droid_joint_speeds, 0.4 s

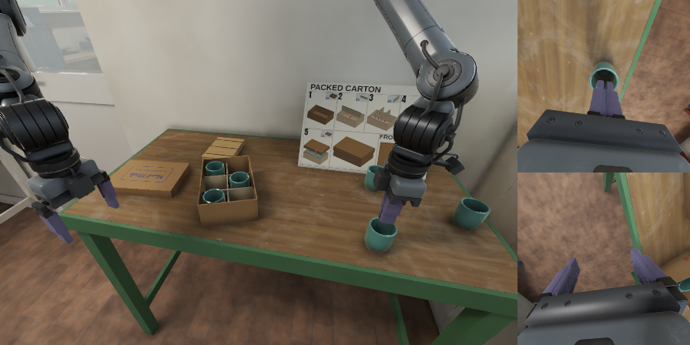R joints -26 13 -16 98 -12 -69 -16, 227 -199 132, 0 0 -100, -73 69 0, 94. L joints 23 37 -45 49 -49 -29 -50, 409 411 102, 0 0 -100, 87 -50 0, 4. Torso joints 786. Base. Camera 679 31 484, -78 25 -57, 32 95 -2

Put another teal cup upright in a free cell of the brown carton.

[0.00, 0.00, 0.00, 0.00, 0.00, 0.00, 0.00, 0.00, 0.05, -0.11, -0.05, -0.26, 0.11, 0.09, -0.14, 0.93, 0.000, 0.000, 0.000, 0.000]
